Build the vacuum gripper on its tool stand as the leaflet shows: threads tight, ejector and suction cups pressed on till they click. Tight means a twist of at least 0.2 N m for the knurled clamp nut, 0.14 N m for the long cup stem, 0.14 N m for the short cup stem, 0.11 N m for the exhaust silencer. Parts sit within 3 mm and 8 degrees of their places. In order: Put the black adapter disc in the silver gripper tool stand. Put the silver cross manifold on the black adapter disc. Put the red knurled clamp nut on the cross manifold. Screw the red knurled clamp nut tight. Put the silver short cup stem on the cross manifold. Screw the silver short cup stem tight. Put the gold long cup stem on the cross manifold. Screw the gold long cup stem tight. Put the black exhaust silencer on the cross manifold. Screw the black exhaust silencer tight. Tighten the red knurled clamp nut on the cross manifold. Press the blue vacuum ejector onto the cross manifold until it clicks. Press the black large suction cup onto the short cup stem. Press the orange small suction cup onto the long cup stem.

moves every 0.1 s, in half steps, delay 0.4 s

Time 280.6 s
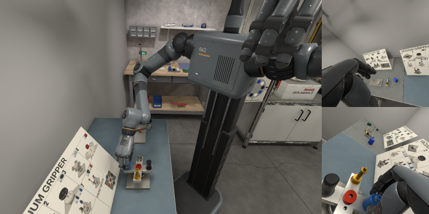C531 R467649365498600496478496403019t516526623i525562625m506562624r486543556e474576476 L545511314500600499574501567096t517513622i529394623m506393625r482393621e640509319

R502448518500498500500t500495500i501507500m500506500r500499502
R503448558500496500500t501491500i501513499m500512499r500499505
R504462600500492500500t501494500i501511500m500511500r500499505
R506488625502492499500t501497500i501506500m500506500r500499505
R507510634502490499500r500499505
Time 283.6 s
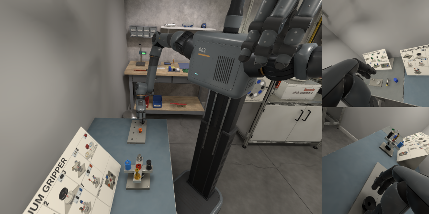C531 R473661472499600500505500400046t516516623i526578625m506578625r487540566e499537527 L545511314500600499574501567096t517513622i529394623m506393625r482393621e639509319

Rt500502501i500495500m500496501
Ri500495500m500496500
Rt500503500i500495500m500495500
Rt500505500i500495500m500495500
Rt500505500i500495500m500495500
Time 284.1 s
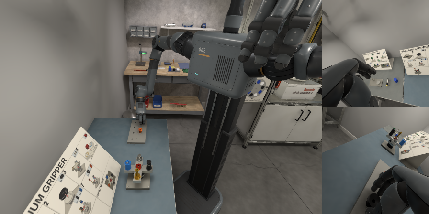C531 R473666472499600500505500400034t517522623i526573625m506573624r487540566e499542527 L545511314500600499574501567096t517513622i529394623m506393625r482393621e639509319

Rt499500500i500498500m500495500
Rt500504499m500498499
Rt501510497i500496498m500497498r500500498
Rt502515496i500494498m500496498r500500497
R501496497t501511498i500495499
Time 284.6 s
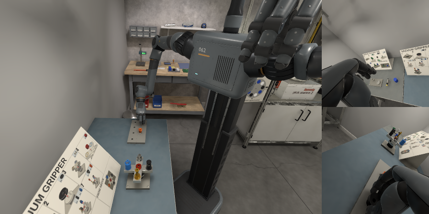C531 R473666472499600500505500400025t517525624i525566625m506566625r487540567e499542527 L545511314500600499574501567096t517513622i529394623m506393625r482393621e639509319

R499476488t501510498r500500497
R501456473i500494499m500495498r500500497
R504450437t501511497i499493498m500494498
R507454402r500500497
R507460380
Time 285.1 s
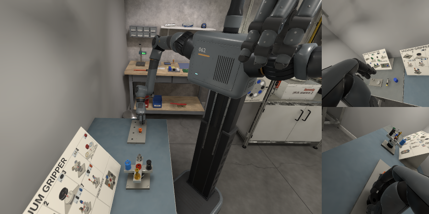C531 R473666472499600500505500400021t517528623i525565624m506565624r487540564e499542527 L545511314500600499574501567096t517513622i529394623m506393625r482393621e639509319

R508468375t501511497r500500497
R507472376t501512497i499493498m500494498r500501497
R506472379t501514496
R506472381497500499500m500494498
R507472380t502514496i499493498m500494498r500501499e450528447
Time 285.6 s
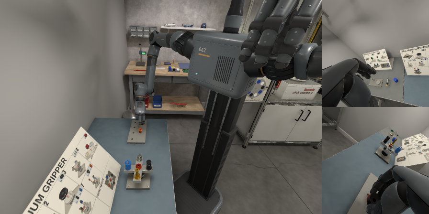C531 R474654453499600500505500400019t517529623i525564624m506564624r487540560e493536524 L545511314500600499574501567096t517513622i529394623m506393625r482393621e639509319

R508472375
R512472372
R510472374
R507474376
R505478391
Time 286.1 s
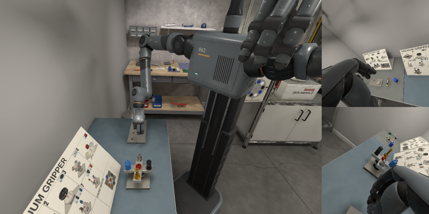C531 R476647420499600499504499400018t516529623i525564624m506563624r487542557e478541511 L545511314500600499574501567096t517513622i529394623m506393625r482393621e640509319

R506482412
R506490436
R503500462
R501504483
hold
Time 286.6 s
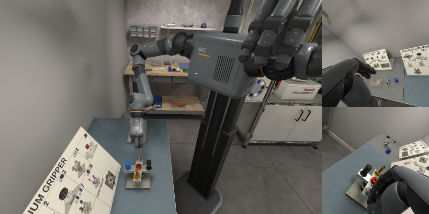C531 R479641388500600499504499400017t517530623i525563624m506563624r487542557e467553491 L545512313500600499574501567096t517513622i529394623m506393625r482393621e640508319

hold
R500500500497500499500
R500500500
hold
hold
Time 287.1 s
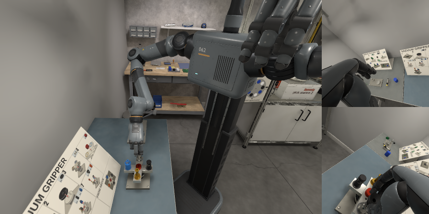C531 R480640378500600499504499400019t517529623i525564624m506564624r487542557e466557483 L545511313500600499574501567096t517513622i529394623m506393625r482393621e640508319

R499500503
R498504504
R499506503
R500510500
R500512500
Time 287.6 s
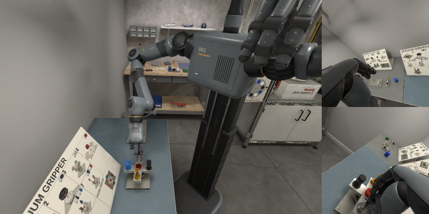C531 R480640378500600498504498400020t517528623i525565624m506565624r487542557e466557484 L545511313500600499574501567096t517513622i529394623m506393625r482393621e640508319

R500512500
R500510500
R500510500
R500500500
hold
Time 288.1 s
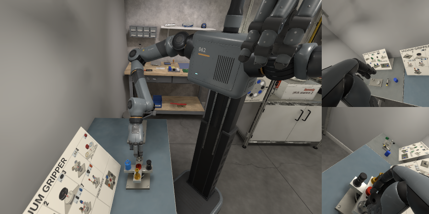C531 R479642378500600498504498400021t517528623i525565624m506565625r487542557e466558484 L545511314500600499574501567096t517513622i529394623m506393625r482393621e640508319

hold
R498500501
hold
hold
R500504500t503520494i499490497m500491496r500501500
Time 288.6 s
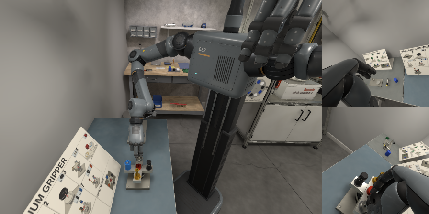C531 R479643378500600498504498400021t517527623i525565624m506565624r487542557e466559484 L545511314500600499574501567096t517513622i529394623m506393625r482393621e640508319

R500510500t504531489i499484495m500485494
R500512500t505535486i499482494m500483493
R498516501
R498520501t505535485
R498524501
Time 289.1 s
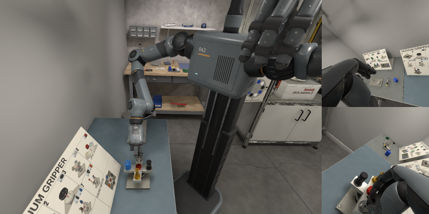C531 R479643378500600498504498400021t517527623i525565624m506564624r486542556e466559484 L545511314500600499574501567096t517513622i529394623m506393625r482393621e640508319

hold
hold
hold
R498514501
R498506501t503527490i499487496m500488495
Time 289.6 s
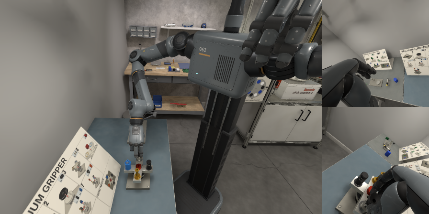C531 R480644378499600497504497400019t517528623i525563624m506563624r486543557e467560484 L546511314499600499574501567096t517513622i529394623m506393625r482393621e640508319

R498502501t501509498i500495499m500496499
R498500501t500499500i500501500m500501500
Rt500498500i500501500
R499496503t500499500i500502500m500502500
R501474504t500498500i500502500m500502500
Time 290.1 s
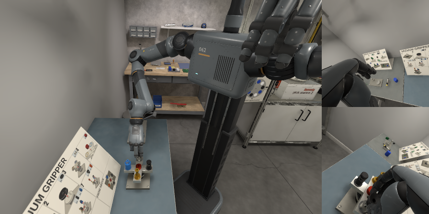C531 R479643378500600497504497400019t517528623i525564624m506564624r486543557e467559484 L545511314500600499574501567096t517513622i529394623m506393625r482393621e640508319

R499456513t500495500i500505500m500505500r500499502
R494456549t500491500i501510499m500510499r500499505
R492478589t500499500i500503500m500503500r500499505
R489508610t500498500i500502500m500503500r500499505
R487530619i500499500r500499505
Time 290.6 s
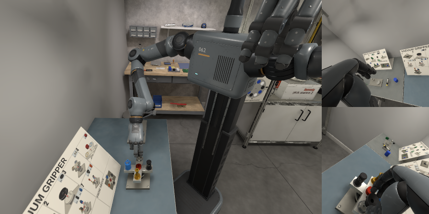C531 R479640379500600498504498400027t517525623i525568625m506568625r486543557e466558484 L545512313500600500574501567096t517513622i529394623m506393625r482393621e640509319

R487544619502500499500t500499500r500499504
R488548616r500499503
R487548614503500501500
R488548613
R490548612
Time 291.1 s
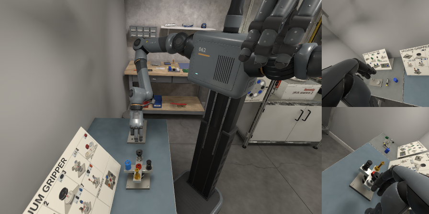C531 R476640404500600498504498400038t517520623i526573625m506574624r487541564e471544501 L545511314500600499574501567096t517513622i529394623m506393625r482393621e640508319

R490546608
R491542592503502501500
R493536569
R496530541
R498524518
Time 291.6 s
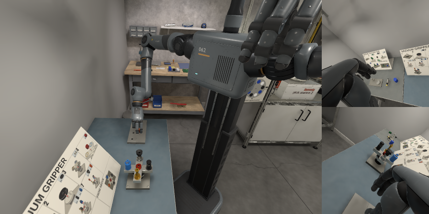C531 R473652434499600499505499400038t517519623i526574625m506574624r487540566e482539515 L545511313500600500574501567096t517513622i529394623m506393625r482393621e640508319

R500514507
hold
hold
R500500500
R500502500t500503500i500497500m500497500
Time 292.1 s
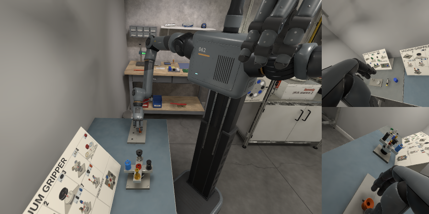C531 R471661448499600500504500400038t517519623i526574625m506574624r487540566e489542520 L545511313500600499574501567096t517513622i529394623m506393625r482393621e640508319

R499514498i500499500m500499500
R499524498500498500500t500508499i500497499m500497499r500500498
R501526497t500503500i500496500m500496500r500500501
R500522500t500503500m500496500r500500501
R500512500t500502501i500497501m500496501
Rt500503500i500496500m500496500
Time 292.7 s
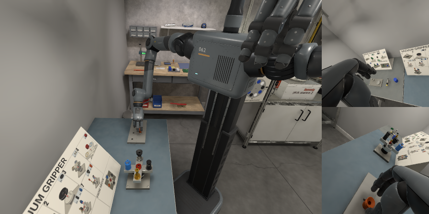C531 R471662448499600500504500400035t517521623i526572625m506573624r487540566e489544520 L545511314500600499574501567096t517513622i529394623m506393625r482393621e640508319

Rt500504500i500495500m500495500
Rt500504500i499494500m500495500
Ri500495500m500495500
Rt500504500i499494500m500495500
Rt500499500i500499500m500495500
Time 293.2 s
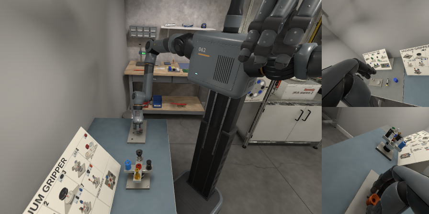C531 R471666448499600500505500400024t517527624i525567625m506567625r487540567e488548519 L545511314500600499574501567096t517513622i529394623m506393625r482393621e640508319

Rt500503499i500498499m500499499
Rt501510497i500496498m500497498r500500498
Rt501516496i499493498m500496498r500500497
R502496499t501512497i500494498
R502476492r500500497
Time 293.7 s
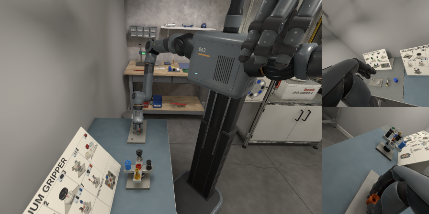C531 R471666448499600500505500400016t517529624i525561625m506561625r487540567e488548519 L545511314500600499574501567096t517513622i529394623m506393625r482393621e640508319

R502454477i499493498m500495498r500500497
R504442445t501510497r500500497
R508440413r500500497
R509444394t501512497m500495498r500500497
R509448384i499493498m500494498
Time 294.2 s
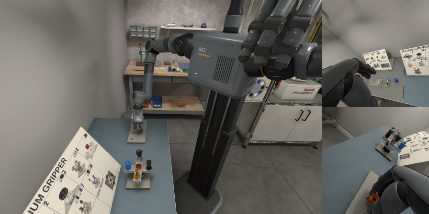C531 R471664447499600500505500400012t517532623i525561624m506560624r487540564e488546519 L545511314500600499574501567096t517513622i529394623m506393625r482393621e640508319

R508450382t502514496i499492497m500494497r500501498
R510452381m500493497r500501498
R510452381498500501500t502515495i499491497m500493497
R511452382r500501499
R513452381
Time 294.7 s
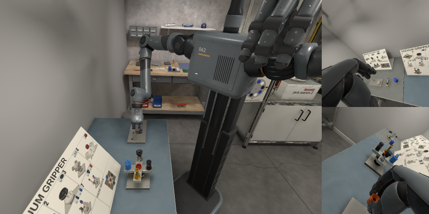C531 R473649424499600500504500400011t517533623i525560625m506560624r487540559e478540511 L545511314500600499574501567096t517513622i529394623m506393625r482393621e640508319

R510452381
R509452379
R510456381
R510468385498500501500e479524403
R511484390e487524403
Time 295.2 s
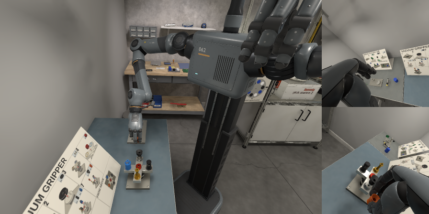C531 R476637392499600500504500400010t517533623i525560624m506559624r487542557e467546494 L545511314500600499574501567096t517513622i529394623m506393625r482393621e640508319

R507514416
R505538446
R502540477
R501530494
R499516503
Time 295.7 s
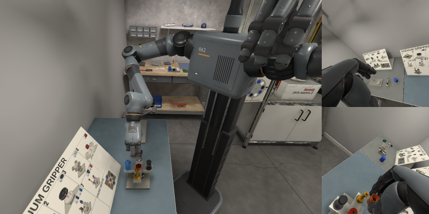C531 R479628361499600500504500400010t517533623i525560624m506559624r487542557e460552468 L545511313500600499574501567096t517513622i529394623m506393625r482393621e640508319

hold
hold
hold
hold
R499502503496500498500
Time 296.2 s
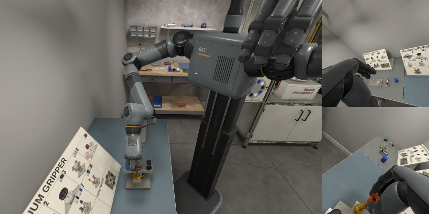C531 R480636353499600499504499400011t517532623i525560625m506559624r487542557e462559461 L545511314500600499574501567096t517513622i529394623m506393625r482393621e640508319

R499504506492500496500
R498506504493500497500
R498508501
R500510500
R500510500
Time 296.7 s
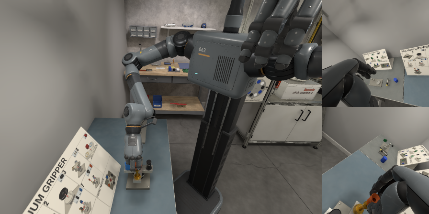C531 R480636353499600498504498400012t516531623i525561625m506559624r487542557e462559462 L545512313500600500574501567096t517513622i529394623m506393625r482393621e640508319

R502508499
R501508502
R501508502
R500508500
R500500500
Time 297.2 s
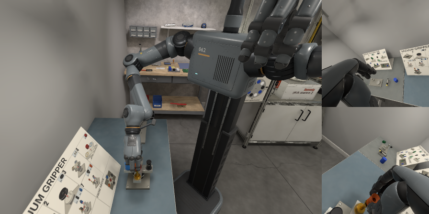C531 R480638354501600495504495400013t516531623i525561625m506559624r487542557e463561463 L545511313500600499574501567096t517513622i529394623m506393625r482393621e640508319

hold
hold
R500500500t503517495r500501499
hold
hold
